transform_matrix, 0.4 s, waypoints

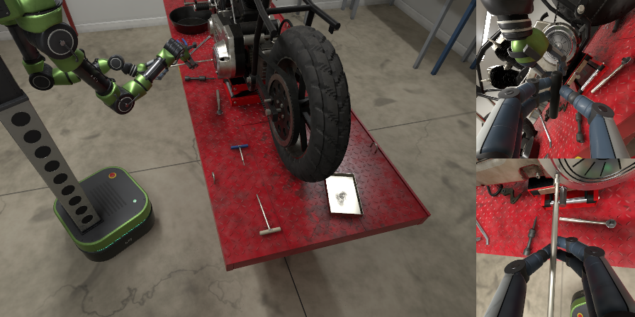R 707 -106 960, 55 -2 -84, -36 -91 -22, 0, tips 0 -6 144, 12 6 146, -12 4 146. L 569 -43 970, 89 -45 7, -13 -39 -91, 10, tips 0 14 144, 12 -13 145, -12 -13 145. Base. Camera -156 -1315 1906, 46 46 -76, 72 -69 2
right matrix: 0.754 -0.362 0.548 0.707 -0.423 -0.906 -0.017 -0.106 0.502 -0.219 -0.836 0.960; gripper: 0.000; thumb: 0.000 -0.006 0.144; index: 0.012 0.006 0.146; middle: -0.012 0.004 0.146
left matrix: -0.439 -0.133 0.889 0.569 -0.799 -0.394 -0.454 -0.043 0.411 -0.909 0.066 0.970; gripper: 0.010; thumb: 0.000 0.014 0.144; index: 0.012 -0.013 0.145; middle: -0.012 -0.013 0.145
base: 0.000 0.000 0.000

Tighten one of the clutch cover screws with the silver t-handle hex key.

right thumb: 0.000 -0.005 0.144; index: 0.012 0.005 0.146; middle: -0.012 0.004 0.145
left matrix: -0.458 -0.037 0.888 0.572 -0.858 -0.243 -0.453 -0.044 0.233 -0.969 0.080 0.968; gripper: 0.000; thumb: 0.000 -0.005 0.136; index: 0.012 0.003 0.138; middle: -0.012 0.003 0.137
base: 0.000 0.000 0.001
